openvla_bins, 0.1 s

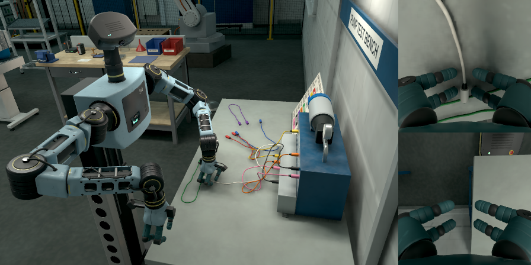R -115 314 939, 7 86 50, 27 -50 82, 29, tips 19 -22 109, 19 23 109, -19 23 109, -19 -23 109. L 53 235 1438, 7 87 49, -58 44 -69, 21, tips 19 19 109, 19 -19 109, -19 -19 109, -19 19 109. Base. Camera 917, -6 -86 -50

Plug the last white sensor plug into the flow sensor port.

128 128 128 128 128 128 67 128 128 128 128 128 128 128 128 128 128 128 128 128 128 128 128 128 128 36 128 123 128 128 132 128 128 132 128 128 124 128 128 128 128
